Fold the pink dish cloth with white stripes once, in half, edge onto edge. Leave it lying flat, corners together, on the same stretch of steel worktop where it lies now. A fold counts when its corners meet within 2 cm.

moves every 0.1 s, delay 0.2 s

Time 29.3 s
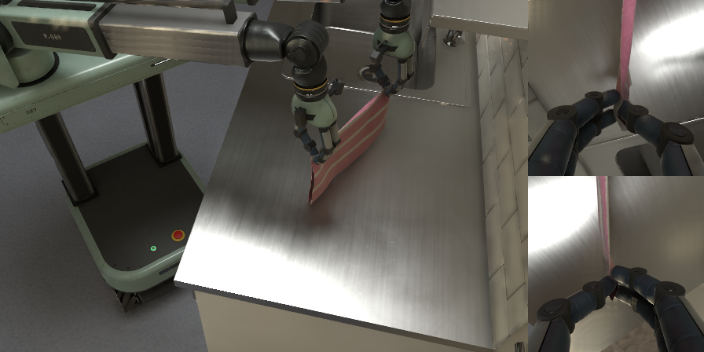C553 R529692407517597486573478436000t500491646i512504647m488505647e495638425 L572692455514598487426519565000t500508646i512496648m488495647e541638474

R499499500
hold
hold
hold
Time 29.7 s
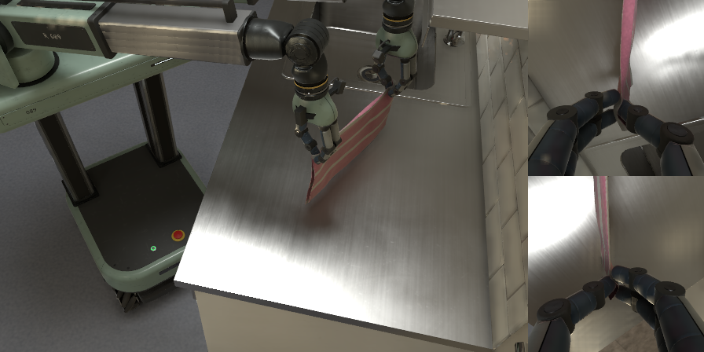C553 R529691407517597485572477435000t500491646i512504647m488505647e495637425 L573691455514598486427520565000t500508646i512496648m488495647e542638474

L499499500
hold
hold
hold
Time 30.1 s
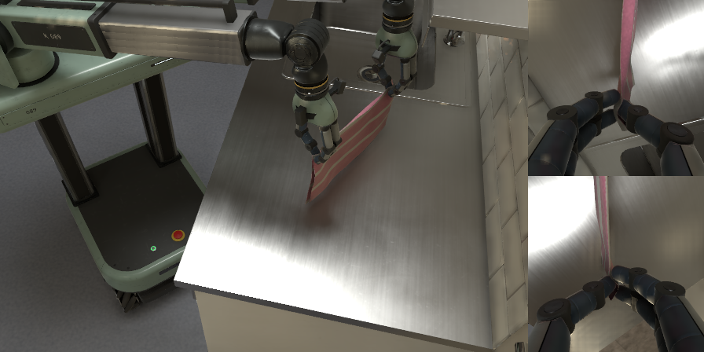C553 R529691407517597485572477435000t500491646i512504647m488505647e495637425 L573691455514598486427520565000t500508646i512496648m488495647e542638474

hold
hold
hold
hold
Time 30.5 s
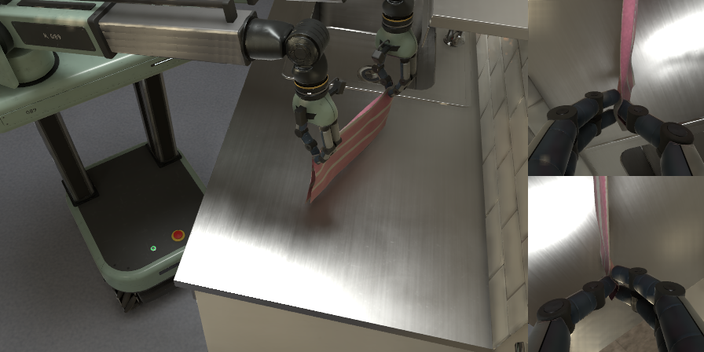C553 R529691407517597485572477435000t500491646i512504647m488505647e495637425 L573691455514598486427520565000t500508646i512496648m488495647e542638474

hold
hold
hold
hold
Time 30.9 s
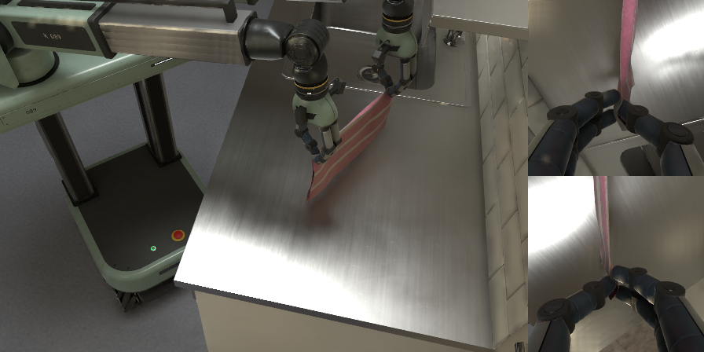C553 R529691407517597485572477435000t500491646i512504647m488505647e495637425 L573691455514598486427520565000t500508646i512496648m488495647e542638474

hold
hold
hold
hold
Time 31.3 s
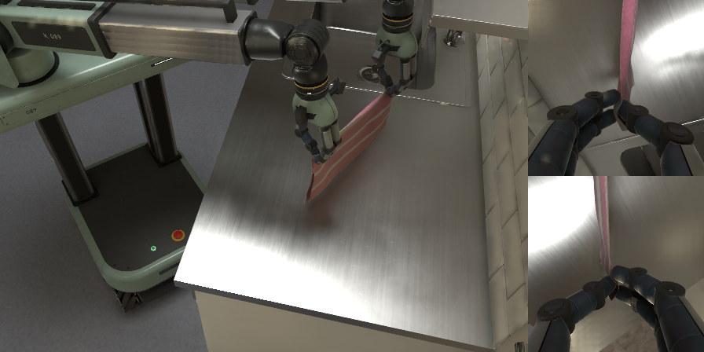C553 R529691407517597485572477435000t500491646i512504647m488505647e495637425 L573692455514598486427520565000t500508646i512496648m488495647e542638474

hold
hold
hold
hold
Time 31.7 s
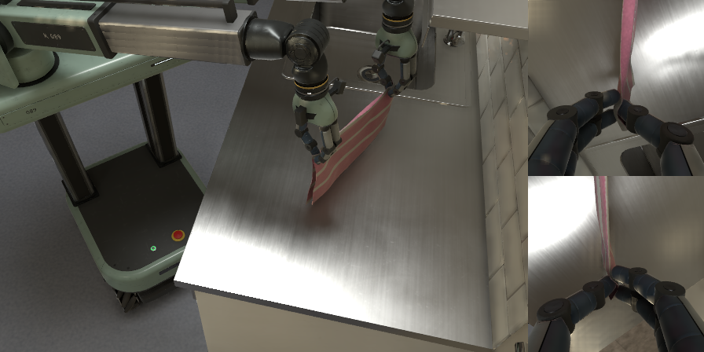C553 R529691407517597485572477435000t500491646i512504647m488505647e495637425 L573692455514598486427520565000t500508646i512496648m488495647e542638474

hold
hold
hold
hold
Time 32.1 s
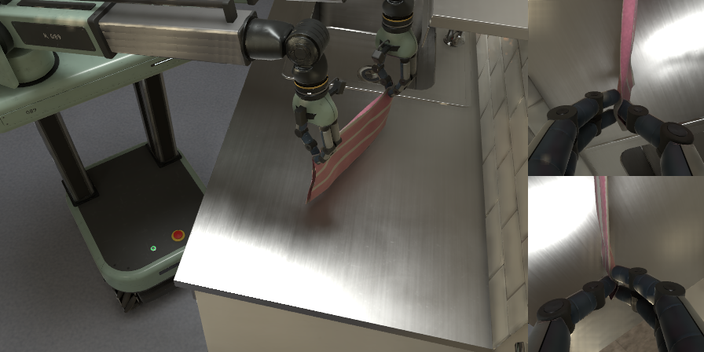C553 R529691407517597485572477435000t500491646i512504647m488505647e495637425 L573692455514598486427520565000t500508646i512496648m488495647e542638474

hold
hold
hold
hold
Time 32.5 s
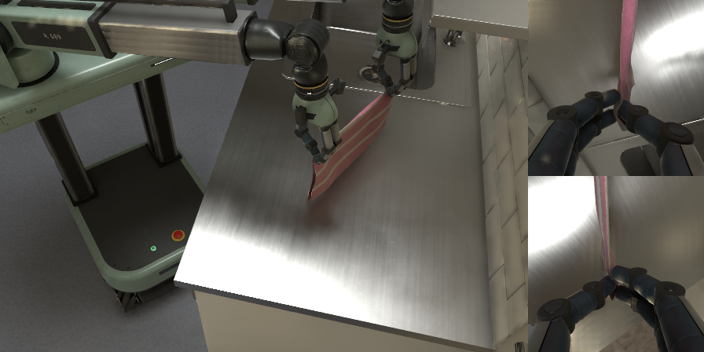C553 R529691407517597485572477435000t500491646i512504647m488505647e495637425 L573692455514598486427520565000t500508646i512496648m488495647e542638474

hold
hold
hold
hold
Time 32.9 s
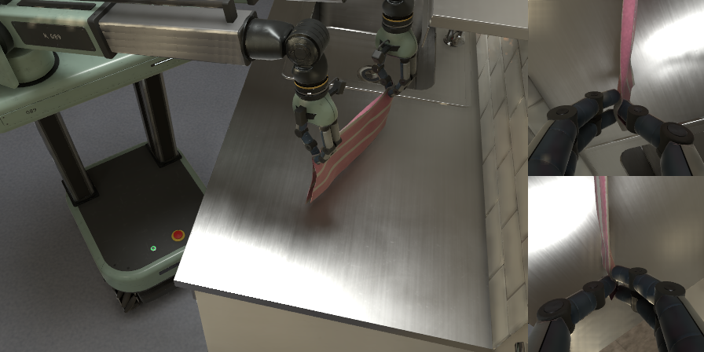C553 R529691407517597485572477435000t500491646i512504647m488505647e495637425 L573692455514598486427520565000t500508646i512496648m488495647e542638474

hold
hold
R494505503499500498500 L495505504499500498500
R489511508497500497500 L490511509497500496500
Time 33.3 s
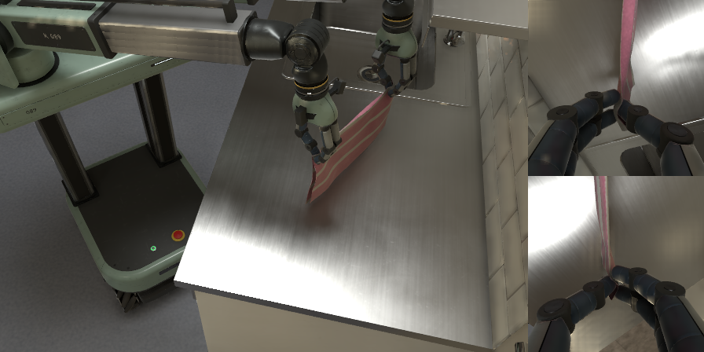C553 R529691407517597485572477435000t500491646i512504647m488505647e495637425 L573692455514598486427520565000t500508646i512496648m488495647e542638474

R481519516496500495500 L481519516495500495500
R476522521495500495500 L475522521495500494500
R471525524495500495500 L471525525495500495500
R470527525496500496500 L470526526496500496500
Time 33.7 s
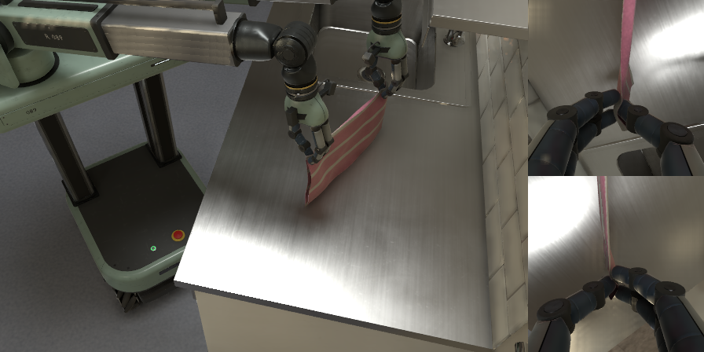C553 R525696410521596482571472436000t500491646i512504647m488505647e491641429 L569696458518597482428526564000t500508646i512496648m488495647e537641478

R470527525496500496500 L471527526497500497500
R471528525497500497500 L472528525498500498500
R472529524498500498500 L472529524498500499500
R473530524498500498500 L473529523
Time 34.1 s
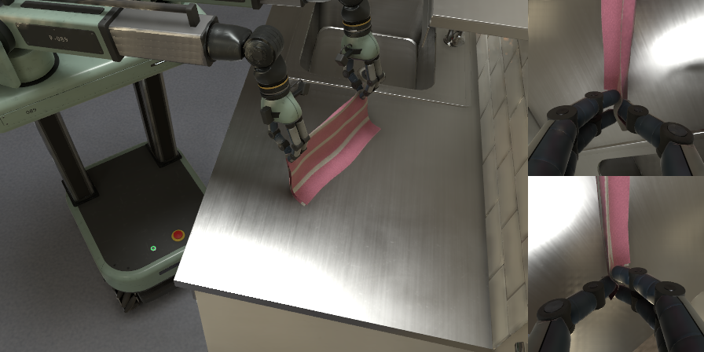C553 R515706419526594477570465437000t500491646i512504647m488505647e477651440 L559706467523595478429532563000t500508646i512496648m488495647e523651489

R473530523 L474530523499501501500
R473529523499500499500 L475530523500501502500
R475526521499500499500 L476528521501501505500
R477523519 L479524519501501508500
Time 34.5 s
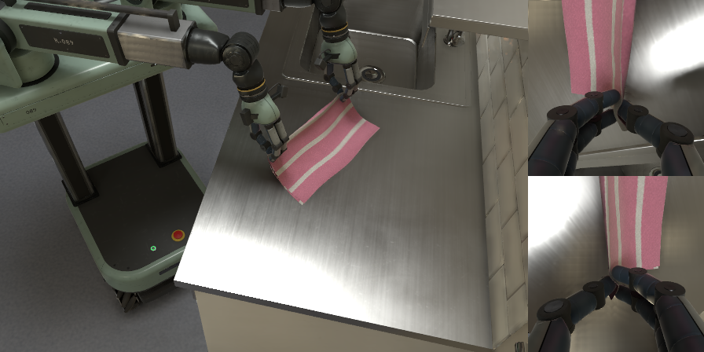C553 R506716428528592474569462438000t500491646i512504647m488505647e466660449 L550716476523594476430534563000t500508646i512496648m488495647e513660497

R481516516 L483517516502501509500
R485511513 L487511513502501508500
R491505508 L491505508502500506500
R495502503500500500500 L495502503501500503500
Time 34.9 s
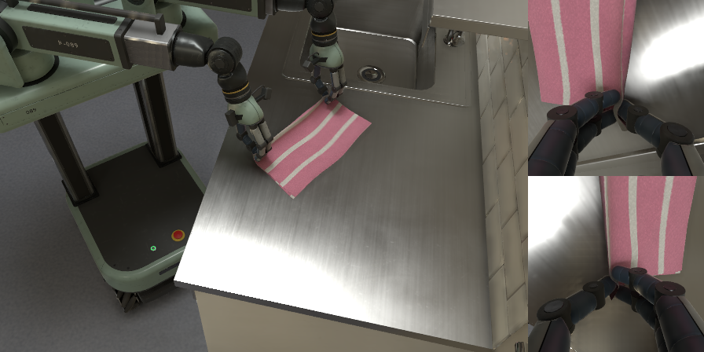C553 R498724434529592473568461439000t500491646i512504647m488505647e457668456 L543725482515596477428527564000t500508646i512496648m488495647e509666503

hold
hold
hold
hold
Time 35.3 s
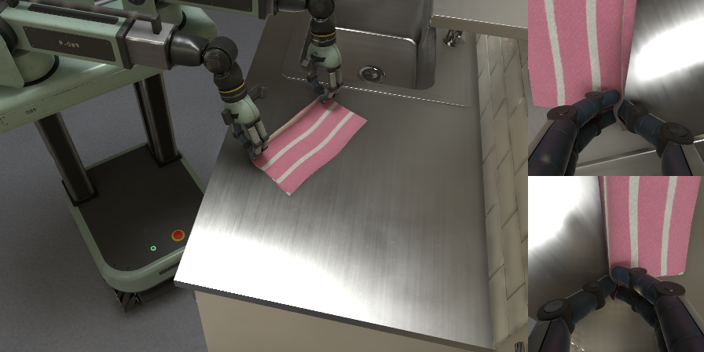C553 R497725436529592473568460439000t500491646i512504647m488506647e454669458 L541726484511597478427523564000t500508646i512496648m488495647e510667504

L500499500
hold
hold
hold
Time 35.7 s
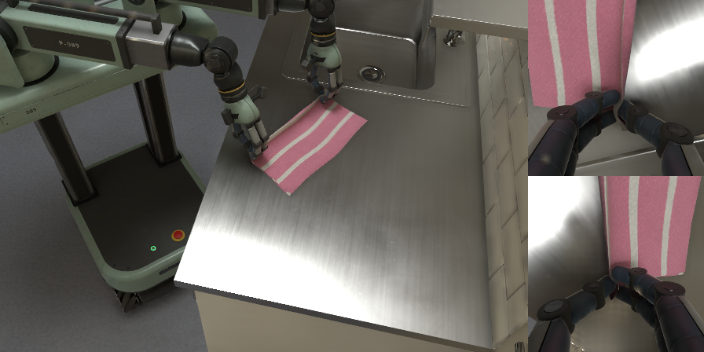C553 R497725436529592473568461439000t500491646i512504647m488505647e454669458 L541726484511597478427523564000t500508646i512496648m488495647e510667504

hold
hold
hold
hold
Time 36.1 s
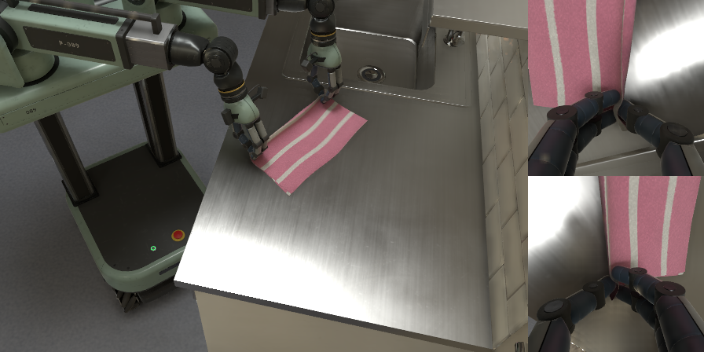C553 R497725436529592473568461439000t500491646i512504647m488505647e454669458 L541726484511597478427523564000t500508646i512496648m488495647e510667504

hold
hold
hold
hold
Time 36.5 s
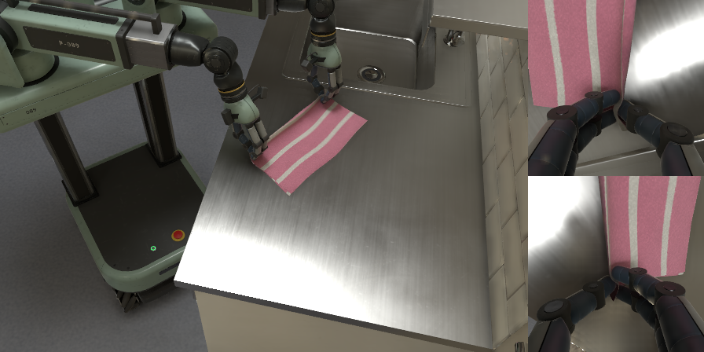C553 R497725436529592473568461439000t500491646i512504647m488505647e454669458 L541726484511597478427523564000t500508646i512496648m488495647e510667504

hold
hold
hold
hold
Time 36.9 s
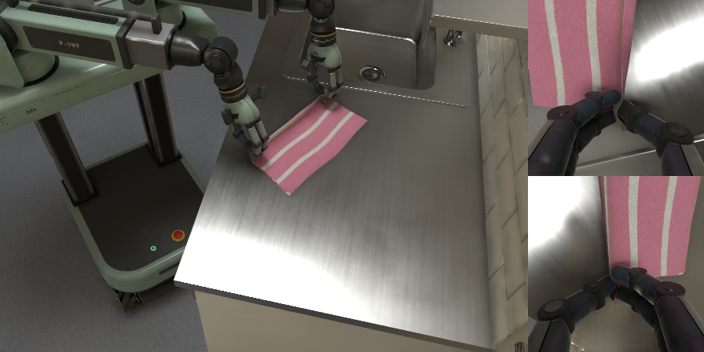C553 R497725436529592473568461439000t500491646i512504647m488506647e454669458 L541726484511597478427523564000t500508646i512496648m488495647e510667504

hold
hold
hold
hold
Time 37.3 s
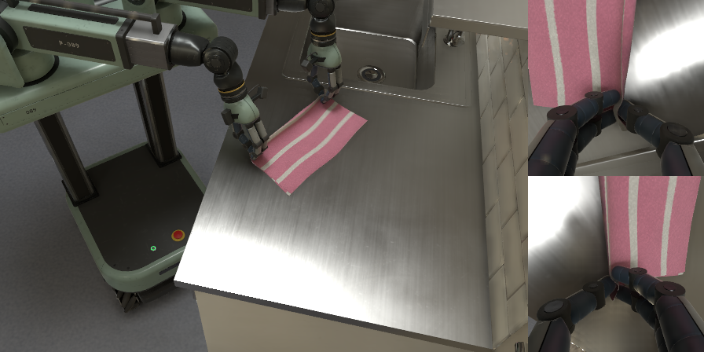C553 R497725436529592473568461439000t500491646i512504647m488506647e454669458 L541726484511597478427523564000t500508646i512496648m488495647e510667504

hold
hold
hold
hold
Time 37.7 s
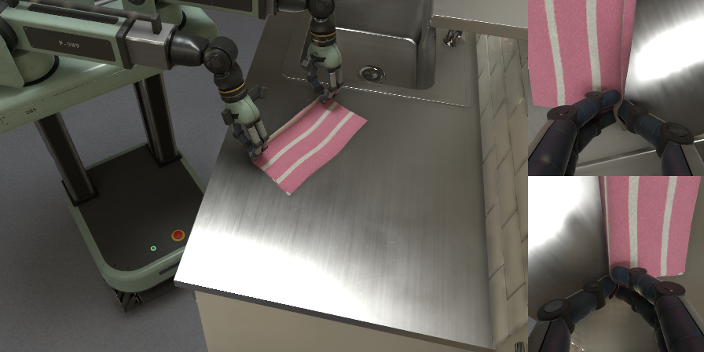C553 R497725436529592473568461439000t500491646i512504647m488506647e454669458 L541726484511597478427523564000t500508646i512496648m488495647e510667504

hold
hold
hold
hold
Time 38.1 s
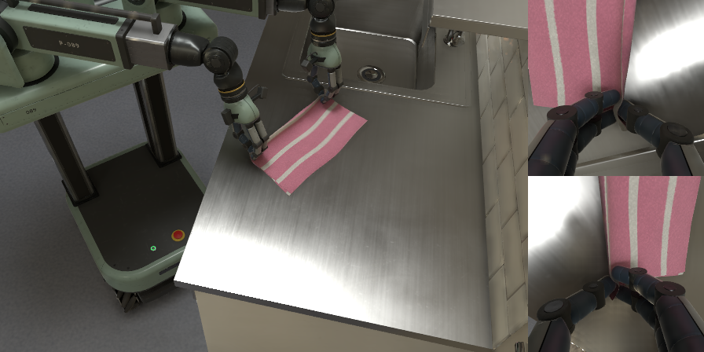C553 R497725436529592473568461439000t500491646i512504647m488506647e454669458 L541726484511597478427523564000t500508646i512496648m488495647e510667504

hold
hold
hold
hold
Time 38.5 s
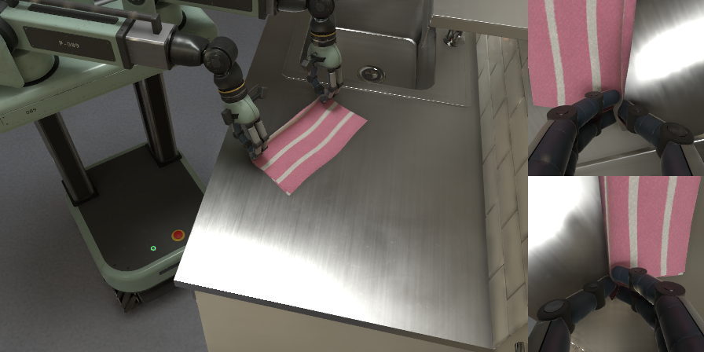C553 R497725436529592473568461439000t500491646i512504647m488506647e454669458 L541726484511597478427523564000t500508646i512496648m488495647e510667504

hold
hold
hold
hold
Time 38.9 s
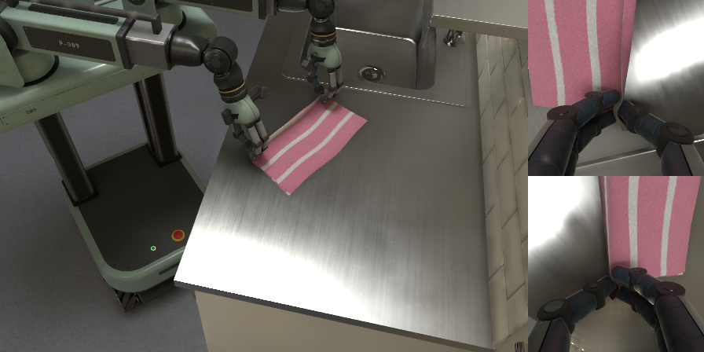C553 R497725436529592473568461439000t500491646i512504647m488506647e454669458 L541726484511597478427523564000t500508646i512496648m488495647e510667504

hold
hold
hold
hold
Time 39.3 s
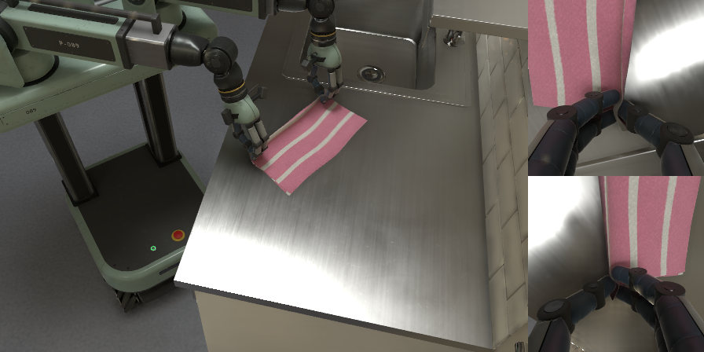C553 R497725436529592473568461439000t500491646i512504647m488506647e454669458 L541726484511597478427523564000t500508646i512496648m488495647e510667504

hold
hold
hold
hold
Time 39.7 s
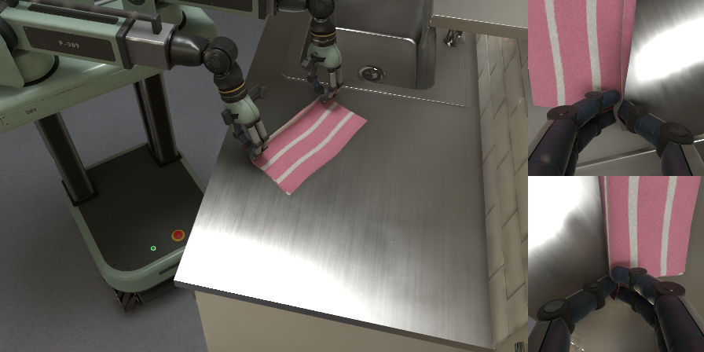C553 R497725436529592473568461439000t500491646i512504647m488506647e454669458 L541726484511597478427523564000t500508646i512496648m488495647e510667504

hold
hold
hold
hold
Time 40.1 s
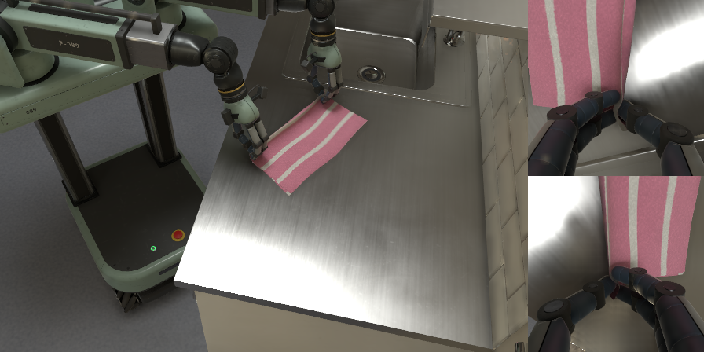C553 R497725436529592473568461439000t500491646i512504647m488506647e454669458 L541726484511597478427523564000t500508646i512496648m488495647e510667504

hold
hold
hold
hold
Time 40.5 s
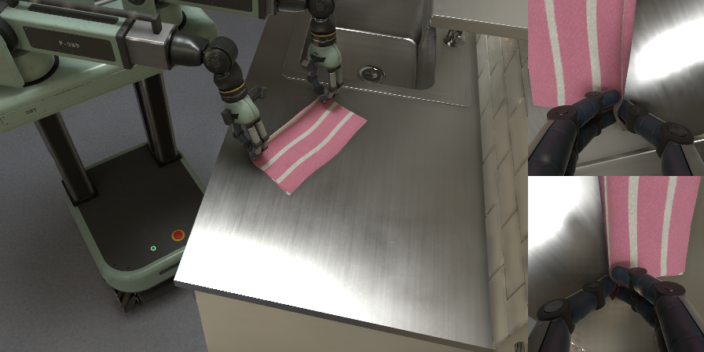C553 R497725436529592473568461439000t500491646i512504647m488506647e454669458 L541726484511597478427523564000t500508646i512496648m488495647e510667504

hold
hold
hold
hold
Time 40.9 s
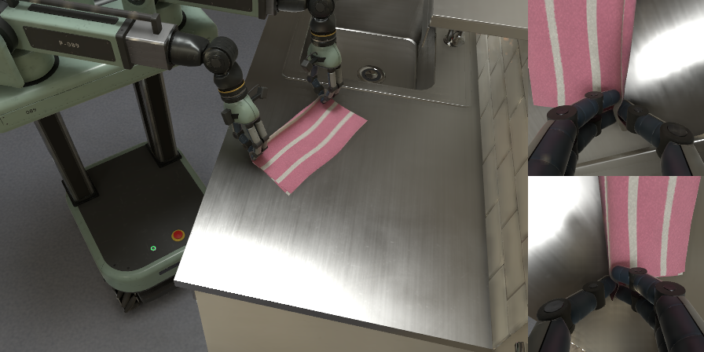C553 R497725436529592473568461439000t500491646i512504647m488506647e454669458 L541726484511597478427523564000t500508646i512496648m488495647e510667504

hold
hold
hold
hold
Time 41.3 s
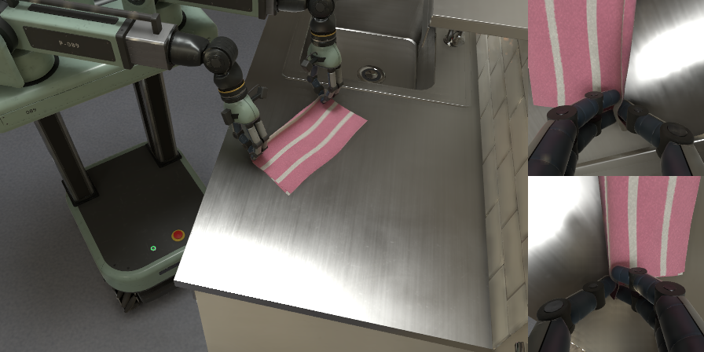C553 R497725436529592473568461439000t500491646i512504647m488506647e454669458 L541726484511597478427523564000t500508646i512496648m488495647e510667504

hold
hold
hold
hold
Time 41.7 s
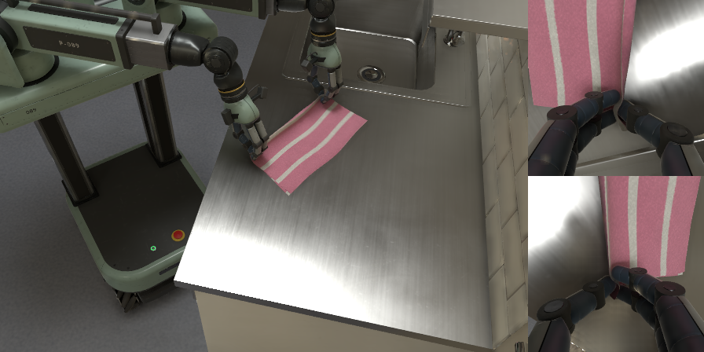C553 R497725436529592473568461439000t500491646i512504647m488506647e454669458 L541726484511597478427523564000t500508646i512496648m488495647e510667504

hold
hold
hold
hold
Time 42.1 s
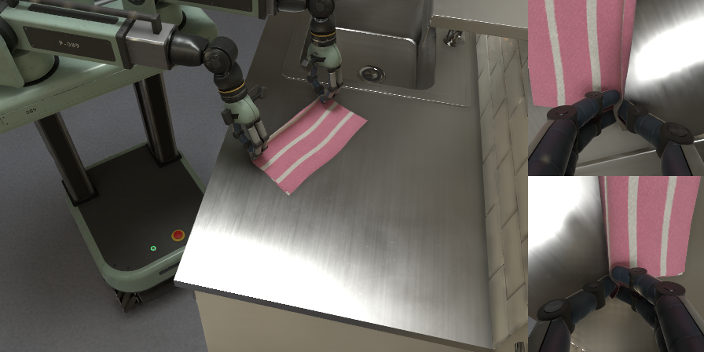C553 R497725436529592473568461439000t500491646i512504647m488506647e454669458 L541726484511597478427523564000t500508646i512496648m488495647e510667504

hold
hold
hold
hold
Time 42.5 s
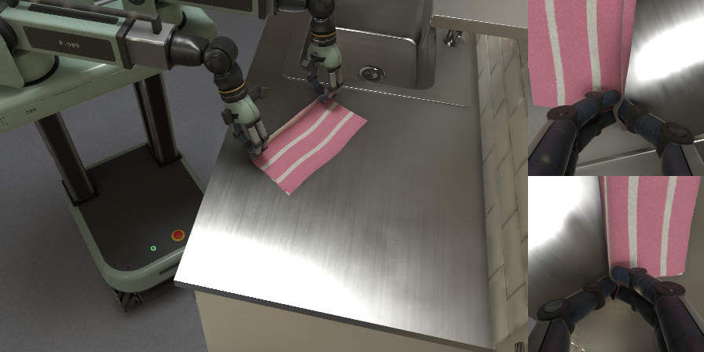C553 R497725436529592473568461439000t500491646i512504647m488506647e454669458 L541726484511597478427523564000t500508646i512496648m488495647e510667504

hold
R499499500t500504498i500497498m500498498 L499499500500500501500t500496498i500503498m500502499
R498499501t500495499i500507499m500506499 L498499501t500505499i500493499m500493499
R497499501t500488500i500516500m500514500 Lt500513499i500484499m500485499
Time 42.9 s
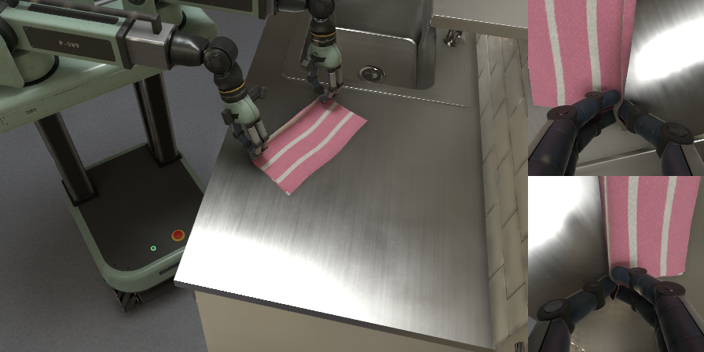C553 R497725436529592473568461439000t500491646i512504647m488506647e454669458 L541726484511597478427523564000t500508646i512496648m488495647e510667504

R496499503t500486500i500518500m500516500 L496498503501500502500t500515500i500483500m500484500
R494498504m500512500 L495498504501500503500t500511500i500487500
R490497508m500506500 L491497508502501505500t500505500
R487496511501500501500i500502500 L487496511502501507500
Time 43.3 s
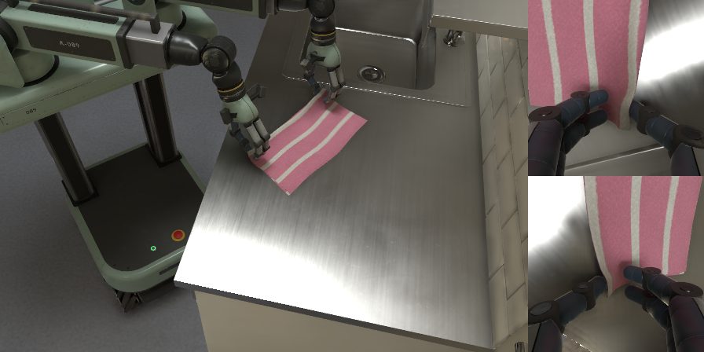C553 R496725437529592473568460439021t500480645i512518647m488518647e454669458 L540726485509597478427522564022t500521645i512482647m488482647e510667504

R485491514502500502500 L485491513503501508500
R484484514503500503500 L484484513504501508500
R486472511503500503500 L487472511504501506500
R489461508503500503500 L490460508503500503500
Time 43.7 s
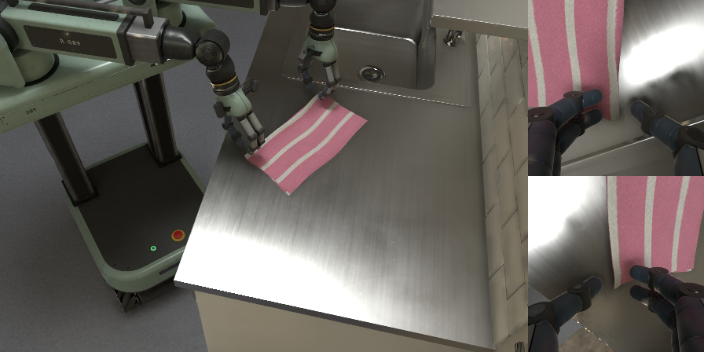C553 R491723441528593475569462438028t500477645i512522647m488522647e450668461 L536724489502598481426514565028t500523645i512478647m488478647e510666506

R494453505503500503500 L493453505502500500500
R497453502503500503500 L496453502502500498500
R499467500 L498467501501500498500
R499483499 L499483499
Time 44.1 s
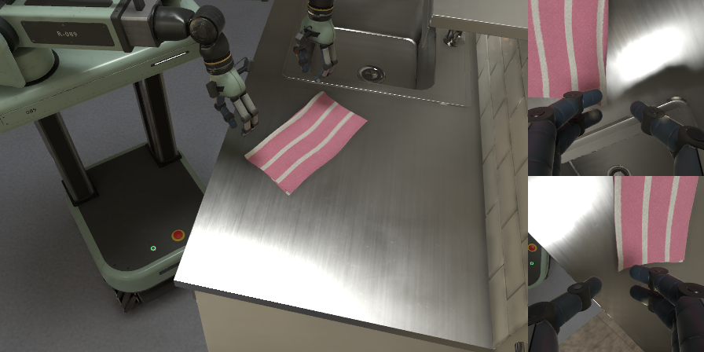C553 R488710444525594478570467437028t500477645i512522647m488522647e448658462 L532711492499599484426510566028t500523645i512478647m488478647e510656507

hold
hold
hold
hold
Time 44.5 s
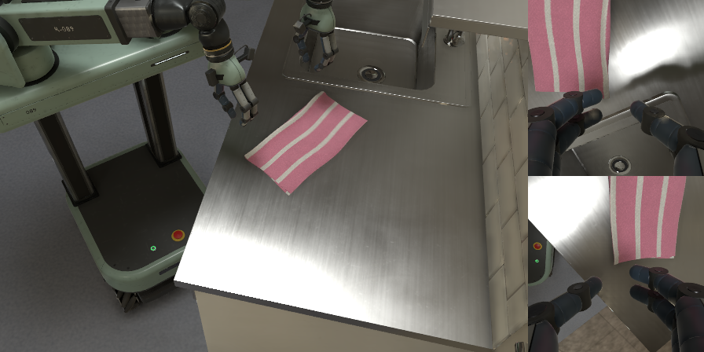C553 R488704444524595479571468437028t500477645i512522647m488522647e449651461 L532705492500599485426510566028t500523645i512478647m488478647e508650507

hold
R500500500
L499500500
hold
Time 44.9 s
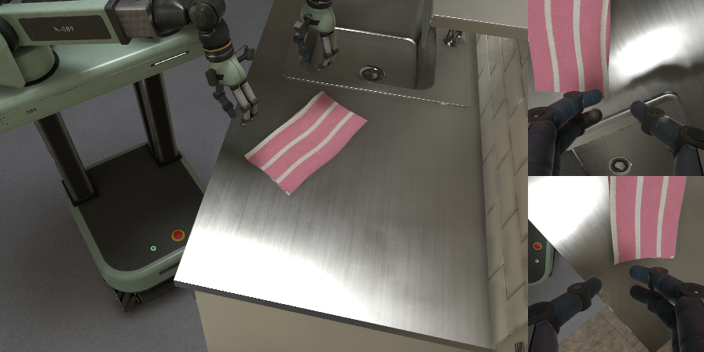C553 R488704444524595479571468437028t500477645i512522647m488522647e449651461 L532705492500599485426510566028t500523645i512478647m488478647e509650507

hold
hold
hold
hold
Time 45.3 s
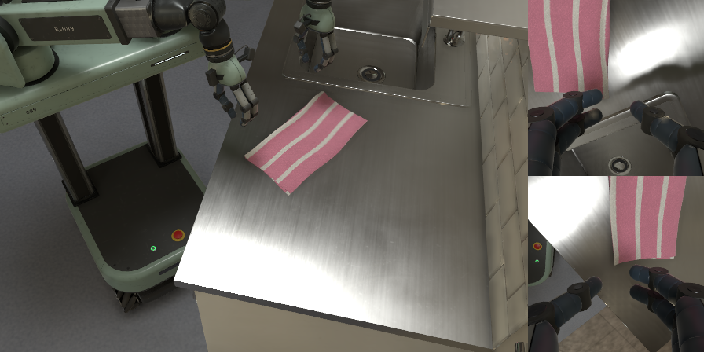C553 R488704444524595479571468437028t500477645i512522647m488522647e449651462 L532705492500599484426510566028t500523645i512478647m488478647e508650507

hold
hold
R500499499
hold
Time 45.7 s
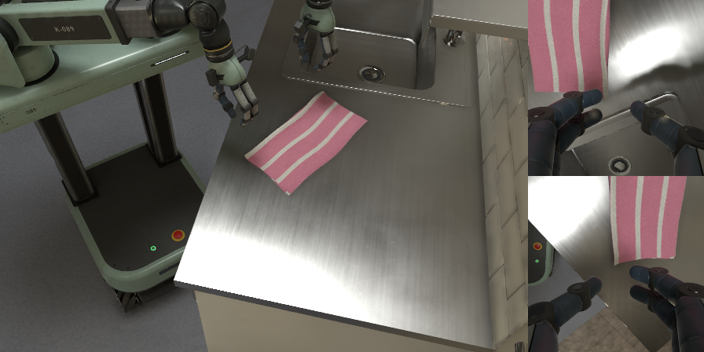C553 R488704444524595479571468437028t500477645i512522647m488522647e449651462 L532705492500599485426510566028t500523645i512478647m488478647e508650507

hold
hold
hold
hold
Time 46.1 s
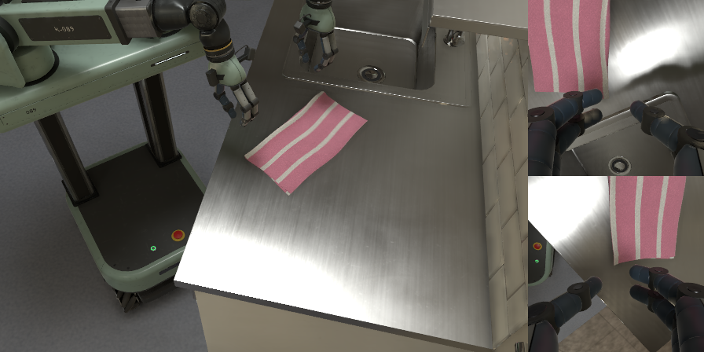C553 R488704444524595479571468437028t500477645i512522647m488522647e449651461 L532705492500599485426510566028t500523645i512478647m488478647e508650507

hold
hold
hold
hold
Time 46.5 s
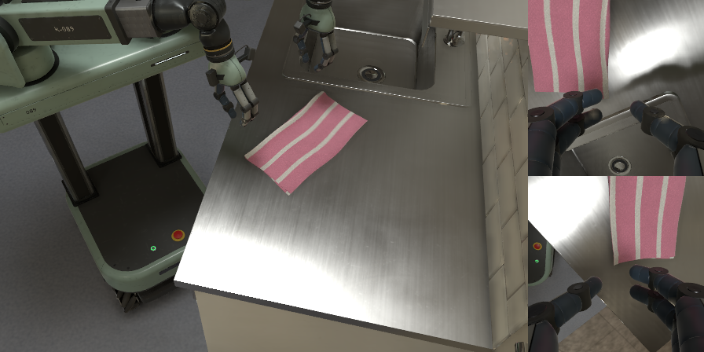C553 R488704444524595479571468437028t500477645i512522647m488522647e449651461 L532705492500599484426510566028t500523645i512478647m488478647e508650507

done
